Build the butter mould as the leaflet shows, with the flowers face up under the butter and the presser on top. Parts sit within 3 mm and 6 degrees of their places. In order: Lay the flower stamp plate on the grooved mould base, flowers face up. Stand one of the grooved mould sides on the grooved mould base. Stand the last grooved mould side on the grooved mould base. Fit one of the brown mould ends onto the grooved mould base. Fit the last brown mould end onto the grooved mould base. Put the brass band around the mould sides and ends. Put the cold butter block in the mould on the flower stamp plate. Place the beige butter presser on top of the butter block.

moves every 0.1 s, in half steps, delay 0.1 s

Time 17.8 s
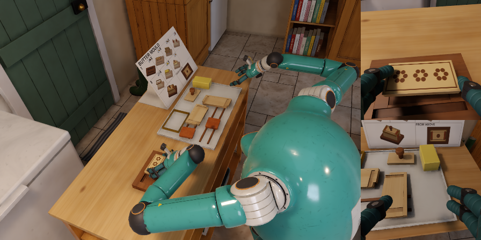C544 R555722548435565538544492589077t500451646i512546647m488546647e664686502 L462742431431564533548507587092t500558645i512454647m488444646e463695350

R415558476504486500500e439534538 L498512494
R418558474504486500500
R423556477504486500500t500499500 Li500499500m500510501
R453536485502490500500 Lt500494500
R484512495
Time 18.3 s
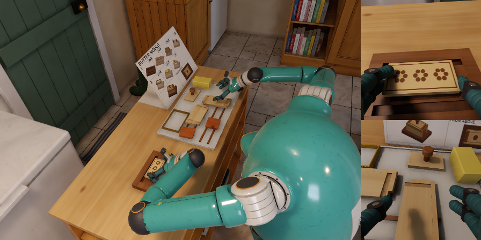C544 R535735542431564533533489594080t500451646i512548647m488548647e651695509 L462743431431564532547507588092t500558645i512454647m488444646e463695349

hold
R502500500
hold
hold
L512512507502498506500e491462543
L512520505501496512500e485424577
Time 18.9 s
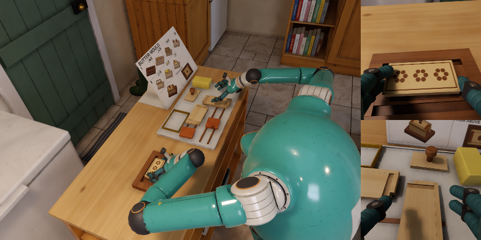C544 R535736542430564532533489594081t500450646i512548647m488548647e649696510 L462743431431564532547507588092t500558645i512454647m488444646e463695349

L502514502501496510500e492438558
L498508498e498470524
L498508498498500500500e499490508
hold
hold
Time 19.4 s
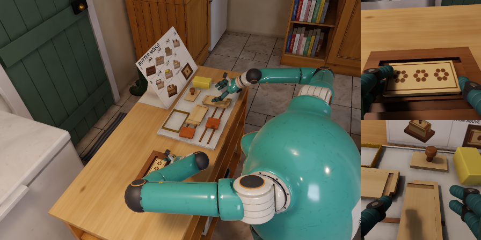C544 R535736541430564532533489594081t500450646i512548647m488548647e649696510 L463745431426559532545508589093t500559645i512454647m488444646e461682361

L498508496
L496510494
L496512494
L498514496496500500500
L498516496t500493501i500499500m500508501
Lt500494501
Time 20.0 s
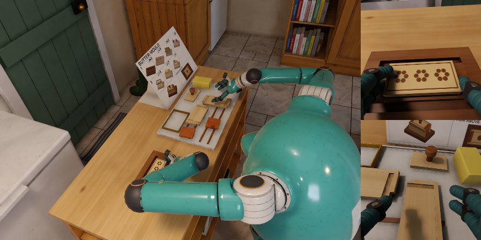C544 R535736541430564532533489594081t500450646i512548647m488548647e649696510 L463746431426558532545508589093t500559644i512454647m488445646e461682361

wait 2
L496516494t500493502
L497518492
L497520492496502500500t500492501e500500502
L496522494t500491501i500501500m500509501
L496522494494500498500t500490501
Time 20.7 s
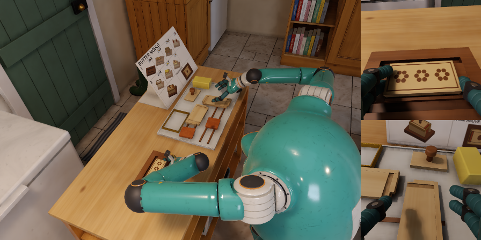C544 R535736541430564532533489594081t500450646i512548647m488548647e649696510 L463745431425558533546508589094t500560645i512453647m488445646e461682361

hold
Lt500491501
Lm500509501
Lt500492501
L497524492m500508501
L495526490i500499500e500500500
L495528490e500500502
L497530492t500492501e502504502
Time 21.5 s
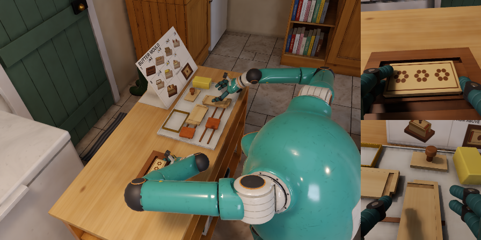C544 R535736541430564532533489594081t500450646i512548647m488548647e649696510 L463746431425557533546508589094t500560644i512454647m488446646e461681361

Lt500493501i500499500m500507501e502508500
hold
Li500499500m500506501
hold
L496502500500500500500
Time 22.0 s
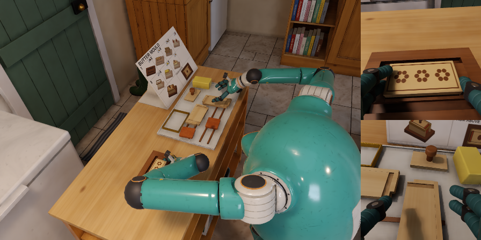C544 R535736541430564532533489594081t500450646i512548647m488548647e649696510 L463746431425557533546508589095t500561644i512453647m488446646e461680362

hold
hold
L500502500
hold
Lt500495501
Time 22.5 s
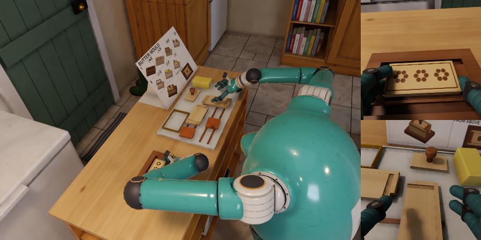C544 R535735542430564532533489594081t500450646i512548647m488548647e649696510 L462745431425557533545508589094t500559645i512453647m488444646e461680362

L500512498498500498500t500498500m500503500
L500524494494500494500t500501500m500501500
L501530492492500493500t500502500i500498500m500499500
Lt500504500i500496500m500497500
L503530490t500505500i500495500m500495500
Lt500509500i500487500m500491501
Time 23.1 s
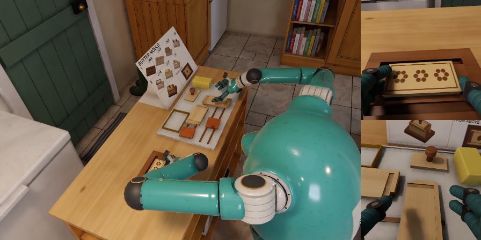C544 R535736541430564532533489594081t500450646i512548647m488548647e649696510 L462746431425558533546508589095t500559645i512451647m488444645e461680361

Lm500490501
Lt500509500m500490501
L502530494492502495500t500509499m500492499
Lt500507499m500495499
Lt500496500i500508500m500508500
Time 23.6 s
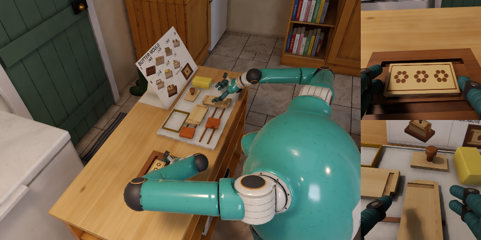C544 R535736541430564532533489594081t500450646i512548647m488548647e649696510 L462745431426558534545507589106t500561646i512438647m488436647e461680360

Li500510500m500511500
L500530494i500504499m500513500
Lt500497500i500504500
Lm500509502
L502530494t500495500m500510502
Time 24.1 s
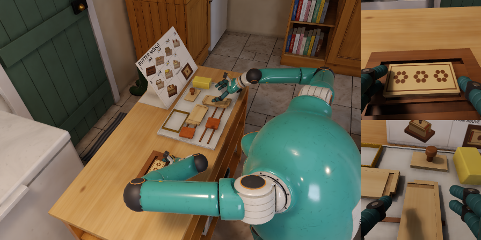C544 R535736541430564532533489594081t500450646i512548647m488548647e649696510 L462746431426558534546506589102t500561645i512447647m488437645e461680360

hold
L504530494t500494501m500510502
L506530494490500497500
L508530495m500510502
L506530494490500497500
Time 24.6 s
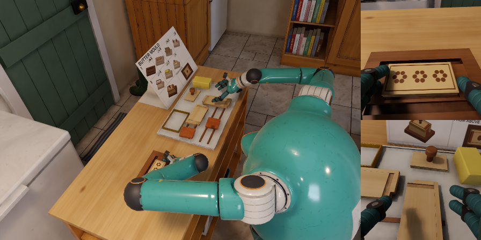C544 R535736541430564532533489594081t500450646i512548647m488548647e649696510 L463746431425558534545506589100t500559645i512448647m488436645e461680361

Lt500495501m500505502
Lt500499501m500506502
Lt500486502i500510500m500516503
L507530492t500473500i500520499m500526502
L509530493490500495500t500465498i500524498m500533502
L507532492t500467497i500518498m500532501
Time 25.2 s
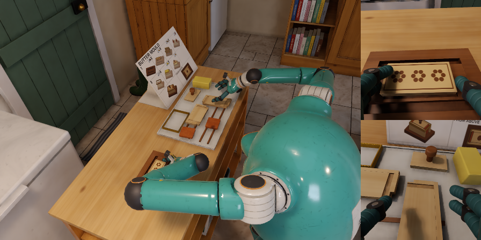C544 R535736541430564532533489594081t500450646i512548647m488548647e649696510 L463746432425557534545507589090t500555646i512457647m488438646e461681362

Lt500474497i500507499m500529501
Lt500482498i500497500m500525501
Lt500488499i500491501m500522501
Lt500493500i500489501m500518502
L505530488t500496500i500489501m500516502
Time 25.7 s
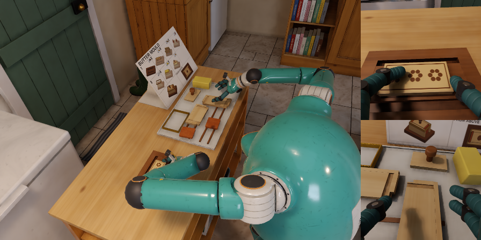C544 R535736542430564532533489594081t500450646i512548647m488548647e649696510 L464746432425557533545507589079t500549645i512469646m488437645e461681363

L507532490t500497501i500492501m500514502
L509532493492500495500t500498501i500494500m500513502
Lm500512502
Lt500499501i500497500
Lt500499500m500511502
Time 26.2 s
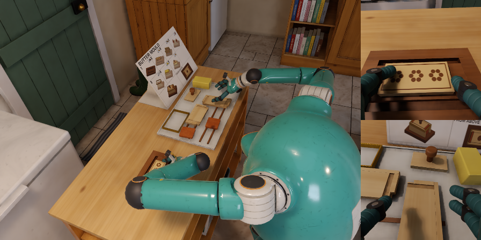C544 R535736541430564532533489594081t500450646i512548647m488548647e649696510 L464746432425557533544507589087t500551645i512457647m488437645e461681363

Li500498500
L508532495
L510534499492502493500t500500501
hold
L510534497
Lt500500501i500501500m500514502
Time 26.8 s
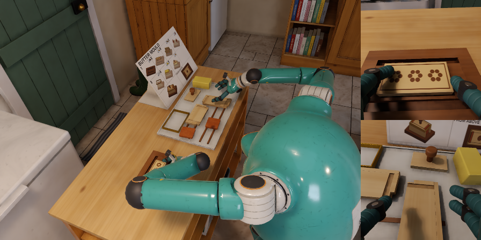C544 R535736541430564532533489594081t500450646i512548647m488548647e649696510 L464746432425557534545506589087t500549645i512455647m488435645e461681363

Lt500498500i500502500m500515502
hold
L510534497i500502500
L512534499i500501500
L512534499492502493500t500500501
Lt500501501i500499500m500515503
Lt500503501
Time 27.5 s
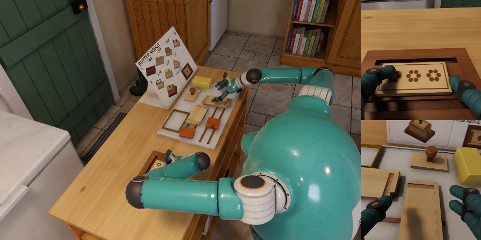C544 R535735541430564532533489594081t500450646i512548647m488548647e649696510 L464746433425557534545506589085t500547645i512456647m488433644e462682363

Li500498500m500515503
Lm500514503
Lt500502500i500499500m500507502
L510534497491500491500t500501500i500501500m500499500
Lt500502500i500499500m500498500
Lt500505500i500498500m500498500
Lt500507501i500496500m500498501
Lt500516501i500486500m500496501
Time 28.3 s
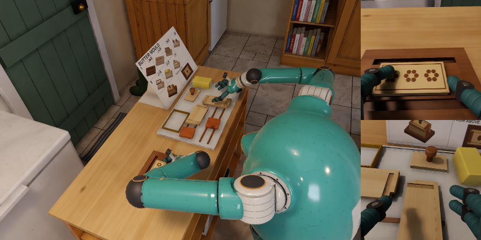C544 R535736541430564532533489594081t500450646i512548647m488548647e649696510 L465746433426558533544505589086t500545645i512455647m488429643e462682364

Lt500520501i500484500m500498503
Lt500524499i500488500m500500503
Lt500526498m500503503
Lt500523497i500500499m500503502
Lt500503499i500509500m500512501
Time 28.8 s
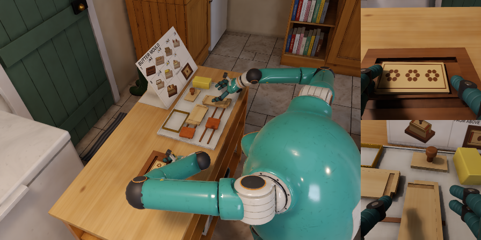C544 R535735541430564532533489594081t500450646i512548647m488548647e649696510 L465746433426558533544505590104t500553647i512438647m488426646e462682363

Li500510500m500513501
Lt500499499i500505500m500514501
Li500503500m500517502
Lt500495500m500519503
Lt500501501m500520503
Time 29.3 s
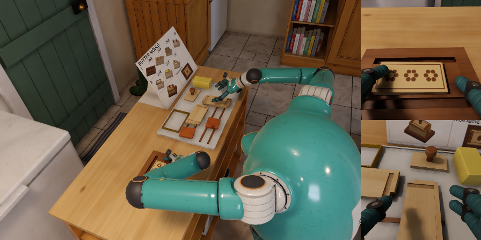C544 R535735541430564532533489594081t500450646i512548647m488548647e649696510 L465746433426558533544505590104t500558645i512447647m488427644e462682363

Lt500504501m500520503
L506534496492504493500t500490502i500510500m500517505
L508532501496504494500t500476500i500520499m500526505
L508532503498502494500t500466498i500525498m500534505
Lt500468496m500538503
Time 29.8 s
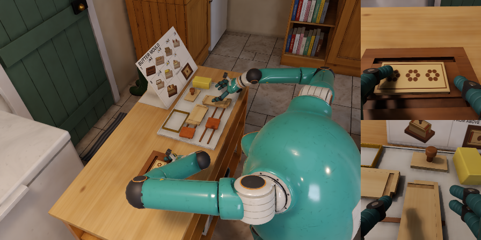C544 R535736541430564532533489594081t500450646i512548647m488548647e649696510 L465746434426558534545505589087t500550646i512461646m488429644e462682364

L502532496t500479496i500511498
Lt500486498i500502500m500534503
Lt500494499i500494501m500529503
L502530494499502492500t500499500i500489502m500525504
L500528494t500502500i500489501m500522504
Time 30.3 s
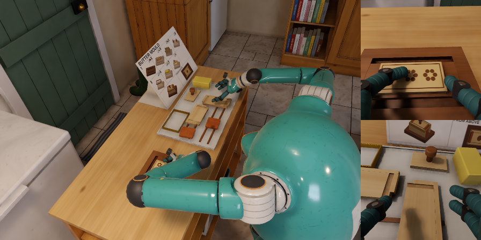C544 R535735541430564532533489594081t500450646i512548647m488548647e649696510 L465746434426558534545505589074t500542645i512473645m488429643e462682364

L502526496t500503501i500492501m500520504
Lt500504500i500494500m500518503
Lt500504500i500496500
Lt500504500i500497500m500516503
Lt500504500i500497500
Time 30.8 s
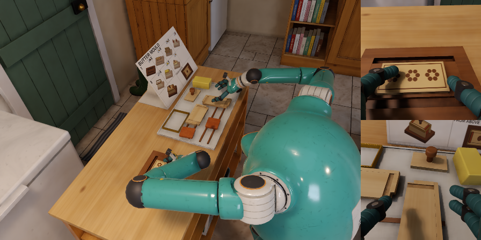C544 R535735541430564532533489594081t500450646i512548647m488548647e649696510 L465746433427559533545505589083t500546645i512461646m488432643e462681364

L502524500501504492500m500515503
L502522500503504492500t500505500
Lm500514503
L502522500i500499500
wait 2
L500520500
L500518498505504492500
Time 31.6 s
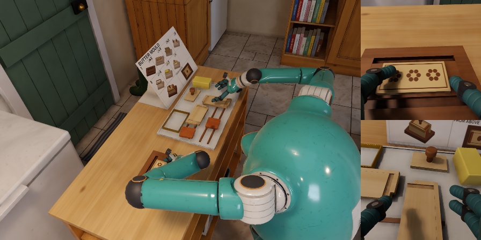C544 R535735541430564532533489594081t500450646i512548647m488548647e649696510 L465746433427560534546505589087t500549645i512458646m488432643e461681363

hold
L500518500
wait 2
L498516500506502494500
L496514500
L496512500507502492500
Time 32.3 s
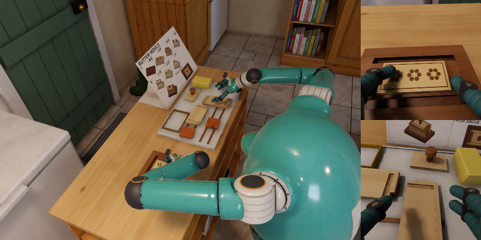C544 R535735541430564532533489594081t500450646i512548647m488548647e649696510 L465746433428560535547505588089t500551645i512457646m488433643e461681362

Lt500501500i500491500m500518503
L498502500500500500500m500520504
Lm500523504
Lt500500501m500522503
L502502504m500522502
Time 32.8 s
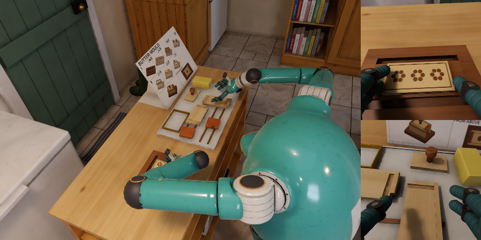C544 R535735541430564532533489594081t500450646i512548647m488548647e649696510 L465745432428561533546506589093t500555645i512449646m488441645e461680362

R500502500 Lm500522502
Lt500498500i500501500m500514502
Lt500494500i500504500m500508501
Lt500497500i500502500m500504500
L500502504500502496500t500501500i500499500m500501500
Lt500503500i500496500m500500501
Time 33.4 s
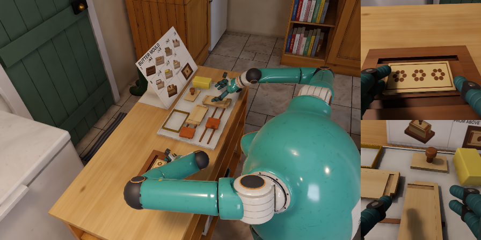C544 R535735541430564532533489594081t500450646i512548647m488548647e649696510 L465745432428561534546506588092t500555645i512451646m488441646e461680362

Lt500505500i500494500m500499501
Lt500505500i500494500m500498500
Lt500508500i500488500m500494500
Lt500506500m500494500
L500502500m500496501
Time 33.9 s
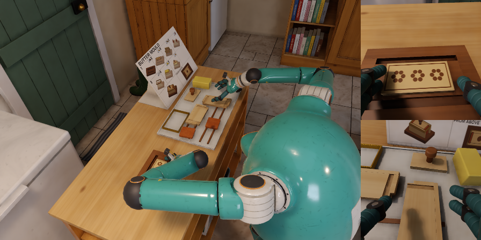C544 R535735542430564532533489594081t500450646i512548647m488548647e649696510 L465745433429562534547505588105t500562645i512442647m488437646e461679361

Li500498500m500502501
hold
Lm500503500
L502504500m500502500
Lm500502500
hold
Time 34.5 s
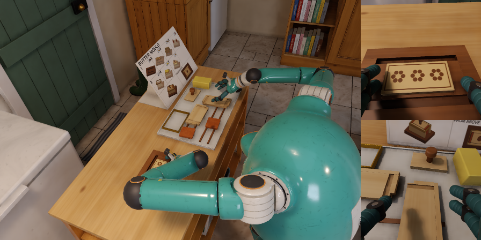C544 R535735541430564532533489594081t500450646i512548647m488548647e649696510 L465745433429562534547505588113t500566645i512436647m488435646e461679361

Lm500503500
hold
R502508500t500501500 L500494500
R504530500 L500468500m500503501
R504546502 L500450500m500501501
R504546502 L500466500m500499500
R502540500 L500490500
